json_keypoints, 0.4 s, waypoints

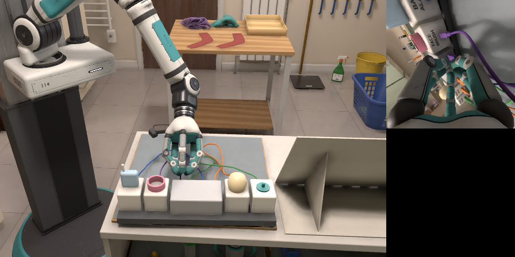R 687 91 935, 58 -55 -60, 52 82 -25, 17, tips 0 -18 147, 15 -6 147, 7 13 146, -10 14 146, -17 -6 147. Base. Camera 1299 -414 1560, -64 56 -53, 67 75 0
{"arm": {"points": [617.2, 157.1, 1006.7, 677.4, 76.0, 939.2, 696.7, 106.6, 930.0], "thumb": [0.0, -18.0, 147.1], "index": [15.3, -5.9, 146.6], "middle": [7.0, 12.6, 145.5], "ring": [-10.3, 14.3, 146.0], "little": [-17.1, -5.8, 146.7]}, "base": [0.0, 0.0, 0.000]}

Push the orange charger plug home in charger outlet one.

{"arm": {"points": [661.3, 200.6, 1009.6, 721.1, 118.9, 942.3, 741.2, 150.5, 932.8], "thumb": [0.0, -18.0, 146.6], "index": [16.1, -6.0, 146.9], "middle": [9.5, 14.0, 146.6], "ring": [-11.3, 15.0, 147.0], "little": [-17.6, -5.9, 146.8]}, "base": [-0.1, 0.1, 0.000]}
